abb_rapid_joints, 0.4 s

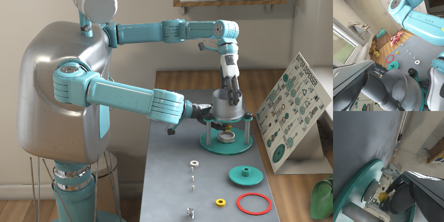R joints 99 22 -118 116 -3 -80 37, 584 -61 76, 83 -42 -37, 45 89 2, 15, tips 15 26 125, 15 67 126, 6 45 63. L joints 105 6 -76 60 100 -70 -26, 591 -66 196, 0 0 -100, -19 98 0, 96, tips 15 11 123, 21 -103 125, 3 -100 125. Torso joints 200. Base. Camera 449 -1522 865, -4 89 -45, 100 3 -3
T_ROB_R: MoveAbsJ [99.1,21.7,-117.6,115.6,-3.3,-79.9,36.9], vmax, fine, tool0;
T_ROB_R: g_MoveTo 15.0;
T_ROB_R: Set_thumb [14.9,26.2,124.9];
T_ROB_R: Set_index [15.2,66.9,125.8];
T_ROB_R: Set_middle [6.1,45.5,62.7];
T_ROB_L: MoveAbsJ [104.7,5.6,-76.1,60.1,100.1,-69.6,-26.0], vmax, fine, tool0;
T_ROB_L: g_MoveTo 96.0;
T_ROB_L: Set_thumb [14.6,10.9,123.4];
T_ROB_L: Set_index [21.2,-103.5,124.7];
T_ROB_L: Set_middle [3.2,-100.0,125.4];
Set_torso [199.6];
Set_base [0.0,0.0,0.0];

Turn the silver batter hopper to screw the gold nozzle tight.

T_ROB_R: MoveAbsJ [99.2,22.0,-117.5,115.5,-3.2,-79.3,37.0], vmax, fine, tool0;
T_ROB_R: g_MoveTo 0.1;
T_ROB_R: Set_thumb [16.9,39.9,121.8];
T_ROB_R: Set_index [16.5,55.6,123.2];
T_ROB_R: Set_middle [6.2,45.1,62.5];
T_ROB_L: MoveAbsJ [105.7,7.2,-79.0,63.8,99.2,-66.3,-19.7], vmax, fine, tool0;
T_ROB_L: Set_thumb [14.7,13.1,122.9];
T_ROB_L: Set_index [20.8,-106.3,123.5];
T_ROB_L: Set_middle [3.0,-101.5,125.3];
Set_base [-0.2,0.0,0.0];
